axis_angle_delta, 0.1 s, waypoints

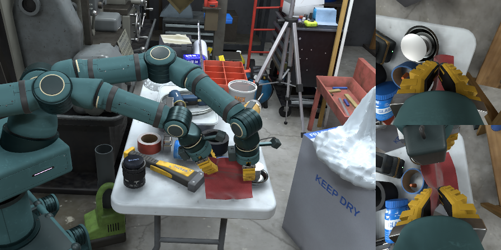R 504 475 92, 30 47 -83, 70 -70 -14, 0. L 584 555 70, 2 22 -98, 70 -70 -15, 0. Camera 1095 -238 772, -60 62 -51, 70 72 4

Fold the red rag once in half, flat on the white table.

right position: 1.0 -1.4 2.3; rotation: 0.96 -0.20 -0.18 0.1
left position: 1.0 -1.2 2.0; rotation: -1.00 -0.06 0.01 5.1; gripper: 0.0
